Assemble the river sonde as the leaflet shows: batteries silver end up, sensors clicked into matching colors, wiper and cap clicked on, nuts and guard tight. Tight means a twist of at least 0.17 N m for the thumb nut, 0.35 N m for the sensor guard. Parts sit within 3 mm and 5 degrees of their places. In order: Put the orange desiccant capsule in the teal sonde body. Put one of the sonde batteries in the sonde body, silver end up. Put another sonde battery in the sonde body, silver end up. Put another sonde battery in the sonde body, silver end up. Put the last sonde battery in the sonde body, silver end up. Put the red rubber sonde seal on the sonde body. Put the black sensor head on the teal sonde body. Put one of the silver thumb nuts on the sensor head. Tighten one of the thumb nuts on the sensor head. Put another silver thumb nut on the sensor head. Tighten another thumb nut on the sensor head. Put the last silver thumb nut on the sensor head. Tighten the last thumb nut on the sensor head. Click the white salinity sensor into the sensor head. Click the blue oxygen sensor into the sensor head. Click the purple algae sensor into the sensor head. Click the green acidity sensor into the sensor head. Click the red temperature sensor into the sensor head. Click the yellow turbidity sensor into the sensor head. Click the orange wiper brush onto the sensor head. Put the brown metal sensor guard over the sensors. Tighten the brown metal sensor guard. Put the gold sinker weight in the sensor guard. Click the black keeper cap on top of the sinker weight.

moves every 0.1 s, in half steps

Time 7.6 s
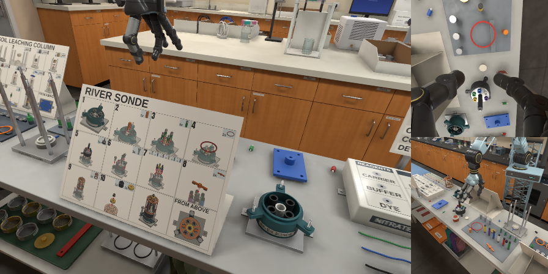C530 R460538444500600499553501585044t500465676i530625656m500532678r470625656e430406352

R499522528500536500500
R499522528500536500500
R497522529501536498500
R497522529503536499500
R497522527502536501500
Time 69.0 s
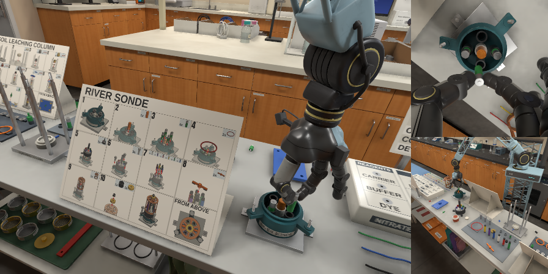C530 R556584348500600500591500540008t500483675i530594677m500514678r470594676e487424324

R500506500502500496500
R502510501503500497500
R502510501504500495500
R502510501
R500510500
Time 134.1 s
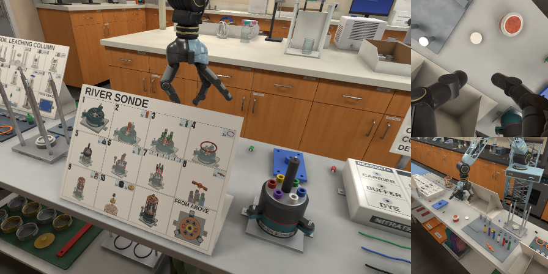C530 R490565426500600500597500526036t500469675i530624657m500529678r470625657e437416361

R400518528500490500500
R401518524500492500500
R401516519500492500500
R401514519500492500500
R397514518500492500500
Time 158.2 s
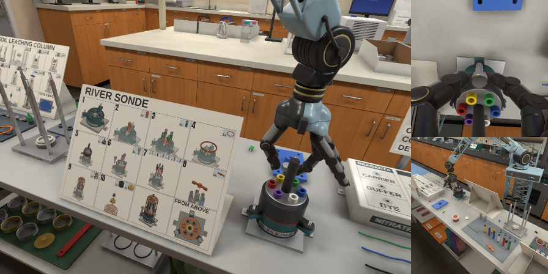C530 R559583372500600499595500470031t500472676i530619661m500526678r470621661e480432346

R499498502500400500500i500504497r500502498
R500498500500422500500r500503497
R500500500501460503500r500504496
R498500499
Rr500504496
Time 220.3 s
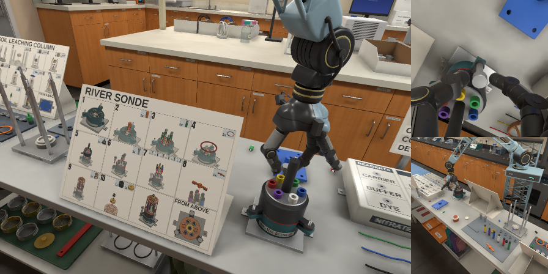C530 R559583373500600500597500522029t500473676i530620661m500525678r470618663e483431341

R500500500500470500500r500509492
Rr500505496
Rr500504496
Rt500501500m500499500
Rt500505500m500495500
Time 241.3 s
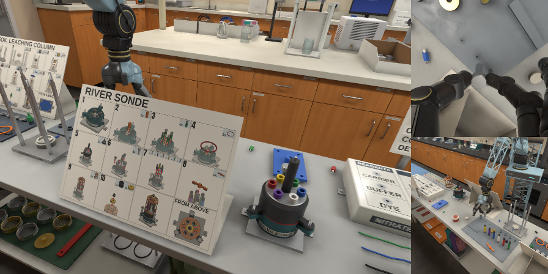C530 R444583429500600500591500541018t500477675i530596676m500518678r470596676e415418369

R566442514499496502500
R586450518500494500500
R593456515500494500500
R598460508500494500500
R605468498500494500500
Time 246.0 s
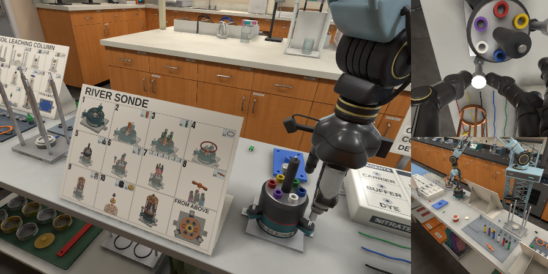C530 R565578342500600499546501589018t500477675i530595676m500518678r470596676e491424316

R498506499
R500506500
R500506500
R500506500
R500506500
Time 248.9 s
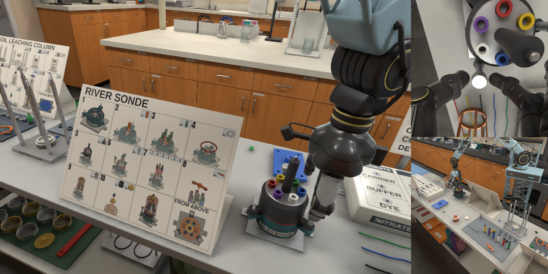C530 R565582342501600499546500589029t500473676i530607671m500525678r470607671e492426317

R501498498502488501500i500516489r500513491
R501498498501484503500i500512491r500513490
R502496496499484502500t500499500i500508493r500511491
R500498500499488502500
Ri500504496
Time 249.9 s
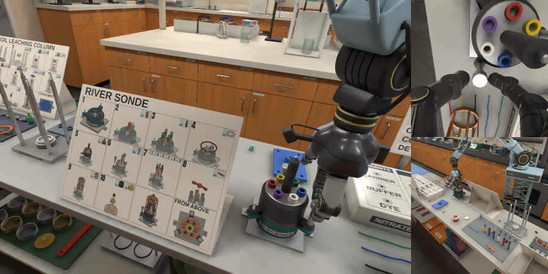C530 R565582341500600500534500594026t500474676i530624657m500523678r470625657e493426314

Rt500510500m500495500
Rt500504500m500499500
Rt500502499i500499500m500493498r500499501
Rt500506497i500496503m500485495r500496504
Rt500511495i500493506m500478491r500493506
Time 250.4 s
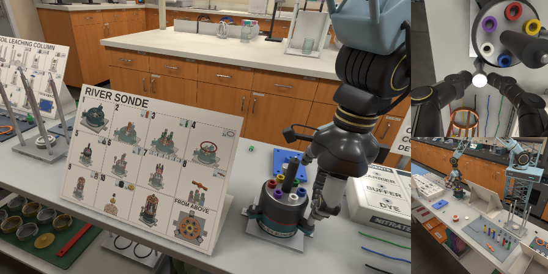C530 R565582341500600500534500594020t500477676i530622659m500521678r470624658e493426314

R500500500500502500500t500512495i500492506r500492506
R500500500500528500500t500513495i500492506m500479491r500492506
R500498500500562500500i500492506m500479492r500492506
R500498500500580500500i500492505r500492505
R498500499500586500500i500492505r500492505
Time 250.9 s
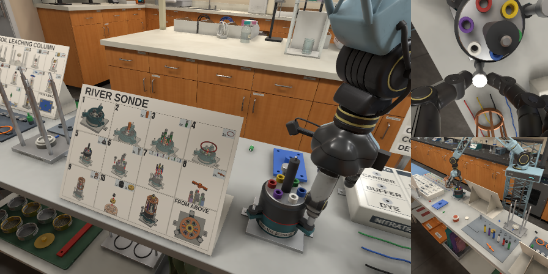C530 R565582341499600500572500570019t500478675i530609669m500520678r470609668e492426319

R498498499498586499500i500492505r500492505
R500498500498586499500i500492505r500492505
R500500500500584500500i500492504r500492505
R498498499500582500500i500493503r500492504
R498498499500556500500i500495502
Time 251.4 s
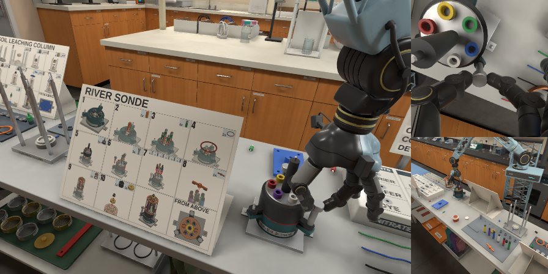C530 R565582341499600500600500507019t500478675i530598675m500520678r470599675e487428329

R500500500498524499500
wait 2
Rt500511496i500499501m500482493r500499500
Rt500505499m500492498
Rt500499500i500501500m500500501r500501500
Ri500500499m500501500r500501500
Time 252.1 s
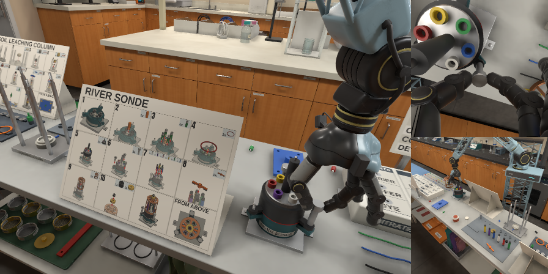C530 R565582341500600500600500496020t500477676i530596676m500521679r470595676e487428331

hold
Rt500500499m500501499
Rt500498500i500501500m500502500
Rt500496500m500503500
hold
Rt500498500i500506497r500507497
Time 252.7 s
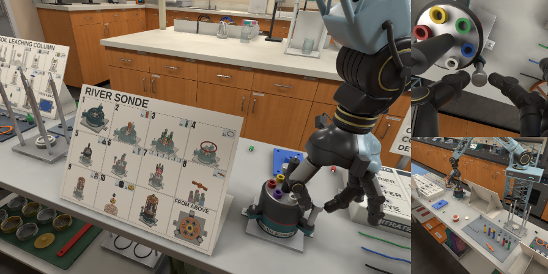C530 R565582341500600500600500496028t500473676i530596675m500524678r470596676e487428331

R498500499500498500500i500516491m500501500r500517490
R498500499500472500500i500520488r500517490
R500500500500438500500i500519487r500516489
R500498500502418501500i500512491r500513490
R500498500502414501500i500508494r500509492
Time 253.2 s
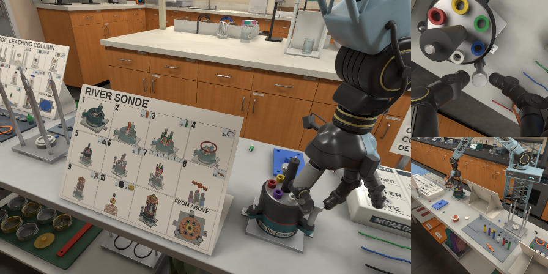C530 R565582341500600499597500525029t500473676i530618662m500525678r470616664e489427326

R501500498500416500500r500506495
R500500500500416500500i500502498
R500500500500416500500
R500498500500418500500
R500498500500442500500
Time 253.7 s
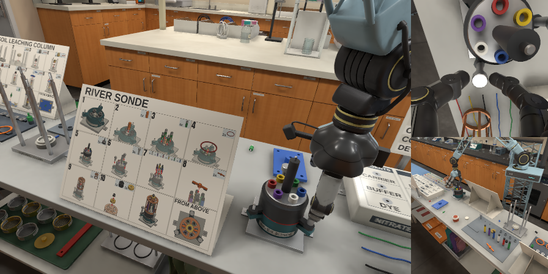C530 R565582341500600500551500586029t500473676i530624657m500525678r470625657e493426316

hold
hold
hold
Rt500502500m500497500
Rt500506500m500494500
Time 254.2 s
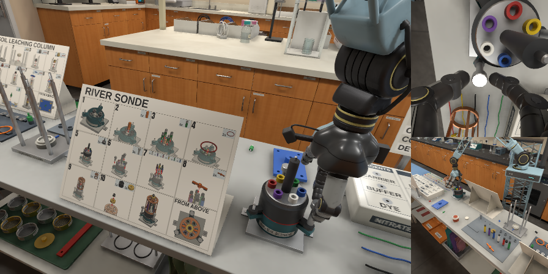C530 R565582341500600500534500594029t500473676i530624657m500525678r470624657e493426314

Rt500509500
Rt500504500m500498499
Rt500501499m500496498
Rt500505498i500496504m500487496r500497503
Rt500510496i500493506m500480493r500493506
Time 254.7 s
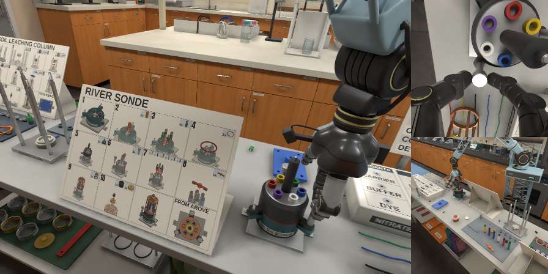C530 R565582341500600500535500594020t500477676i530623659m500521678r470623658e493426314

Rt500512495i500493506m500478491r500493506
R498500499500512500500t500513495i500492506m500479492r500492506
R498500499500544500500i500492506r500492506
R498498499500572500500i500492506r500492506
R498498499500584500500i500492505r500492505
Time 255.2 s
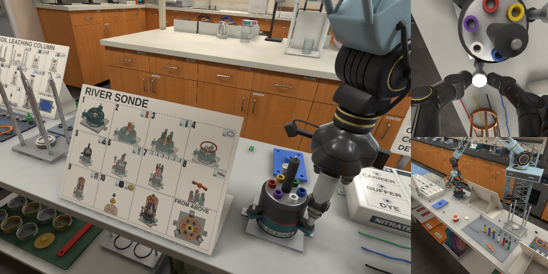C530 R565582341500600500566500575019t500478675i530611668m500520678r470611668e492426318

R498498499500586500500i500492505r500493505
R498498499500586500500i500493504r500494503
R500500500500586500500i500493504r500496502
R500500500500586500500
R498498499500572500500i500495502r500496502
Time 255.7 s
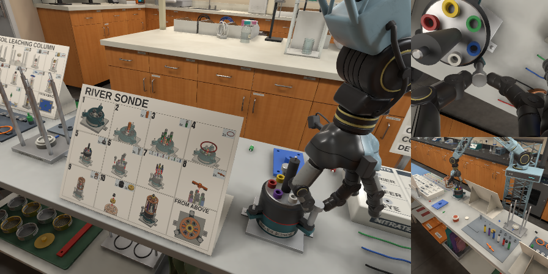C530 R565582341500600500600500507019t500478675i530600674m500520678r470603673e488427328

R498498499500540500500
Ri500497501r500495502
Ri500497501
Rr500496501
Rt500508498i500499500m500487496r500499501
Rt500501500i500501500m500498500r500502500
Rt500499500i500502499m500501500r500502499
R500500500
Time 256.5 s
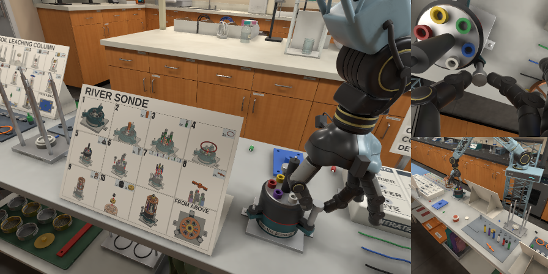C530 R565582341500600500600500496022t500476676i530596675m500522679r470598675e487428331

Rt500499499m500500499
Rm500500499
Rt500497500m500503500
Rt500497500m500503500
Ri500502499r500502499
Rt500499500i500513493r500513493
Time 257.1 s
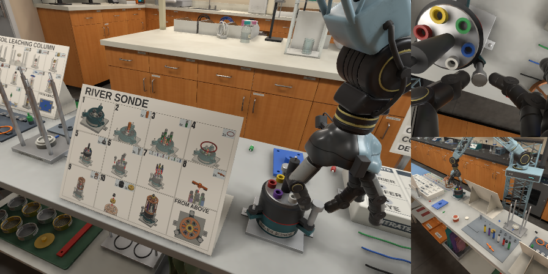C530 R565582341500600500600500496029t500473675i530597675m500525678r470598674e487428331

R500500500500488500500i500516491m500501500r500516490
R500500500500456500500i500516490r500516489
R500500500500426500500i500513491r500514490
R499498497500414500500i500511492
R498498499500414500500i500508494r500506495
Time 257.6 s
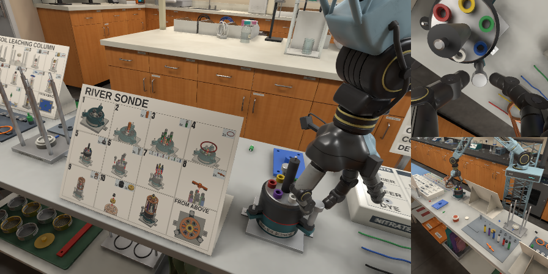C530 R565582341500600500594500533030t500473675i530618662m500526678r470621660e489427325

R500500500500416500500i500504496
R502500501500416500500
R500500500500416500500i500501499
R500498500500428500500i500505496r500501499
R500498500500460500500i500505496
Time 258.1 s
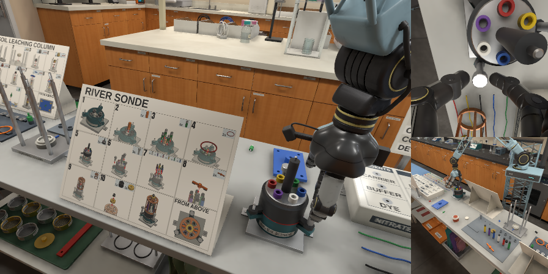C530 R565582341500600500544500590030t500473675i530621661m500526678r470624657e493426315

hold
hold
hold
Rt500502501m500497500
Rt500505501m500495500
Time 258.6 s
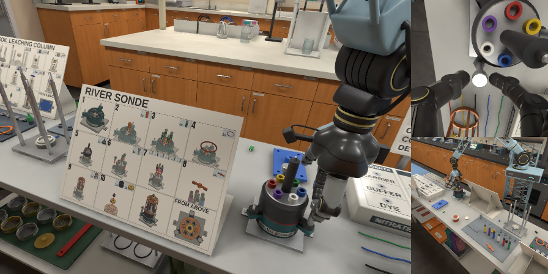C530 R565582341500600500535500594028t500473676i530623658m500524678r470625657e493426314

Rt500508500m500495500
Rt500505500m500495500
Rt500501500m500499500
Rt500504498i500500499m500492497r500498502
Rt500510496i500497503m500484494r500493506
Rt500514494i500493506m500479491r500493506
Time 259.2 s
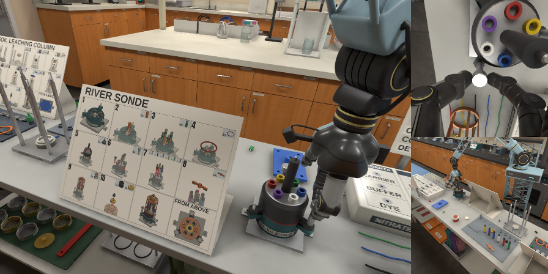C530 R565582341500600500535500594019t500478676i530620661m500521678r470622659e493426314

R500500500500512500500t500513495i500492506r500492506
R498500499500544500500t500513495i500491506m500479492r500492506
R498498499500572500500i500493505r500492506
R500498500500584500500i500492505r500492505
R500500500500586500500i500492505r500492505
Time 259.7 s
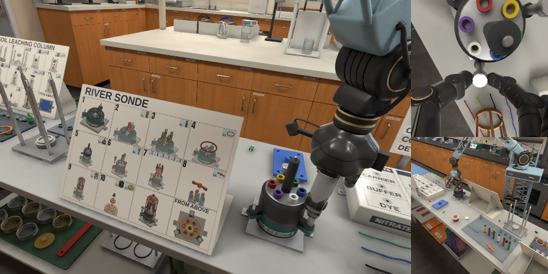C530 R565582341500600500571500570018t500478675i530609669m500520678r470610668e491426320

R500498500500586500500r500492505
R500498500498586499500i500495503m500480492r500492505
R500498500498586499500i500496502r500492504
R500498500500572500500
R500498500500540500500
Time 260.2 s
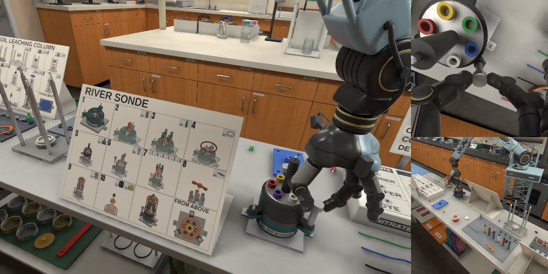C530 R565582341500600500600500502018t500478675i530600674m500520678r470598675e487428330

Ri500497501r500497501
hold
Ri500497501
Rt500508498i500499500m500488496
Rt500501500i500501500m500498500r500501500
R500500500t500499500i500502499m500501500
hold
Rt500500499m500501499
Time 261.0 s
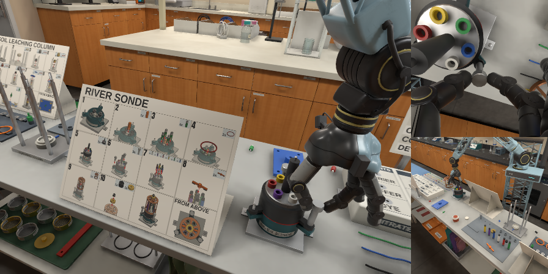C530 R565582341500600500600500496023t500476676i530598675m500522678r470596676e487428331

Rt500499500
Rt500497500m500504500
Rt500497499m500503500
hold
Rt500498500i500512494r500513493
R498498499500488500500i500516490r500517490
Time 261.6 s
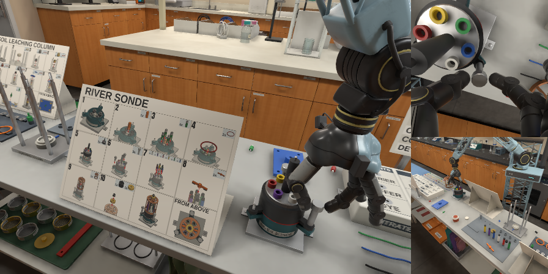C530 R565582341500600500600500497029t500473675i530605672m500525678r470603673e487428331

R498500499500456500500i500516490r500520487
R500500500500426500500i500514489r500516489
R501500498500414500500i500511492r500511491
R500498500500414500500i500507494r500506495
R500498500500416500500i500504497r500504497
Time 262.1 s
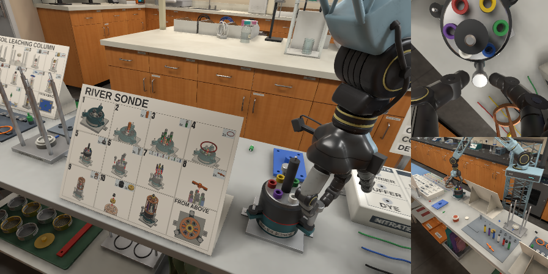C530 R565582341500600499580500561029t500472676i530623658m500525678r470623658e490426323

R500500500500416500500
R501500498502414501500
R501498498502428501500
R501498498500460500500r500501499
hold
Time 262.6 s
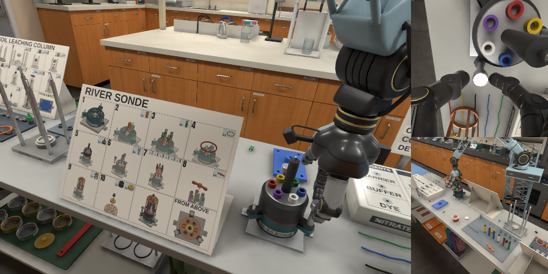C530 R565582341500600500533500594029t500472676i530625657m500525678r470623658e493426314

Rr500502498
hold
Rt500502500m500498500r500502498
Rt500506500m500495500
Rt500509500m500491500
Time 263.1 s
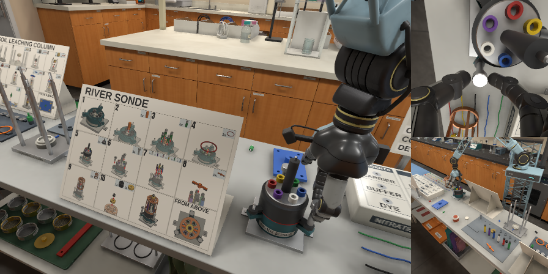C530 R565582341500600500534500594024t500476676i530625657m500523678r470622659e493426314

Rt500504500m500496500
Rt500501499m500498499
Rt500505498i500498502m500490496r500500499
Rt500510496i500494505m500482493r500496503
Rt500513495i500491508m500479492r500493506
R498498499500514500500i500492507m500480492r500494505
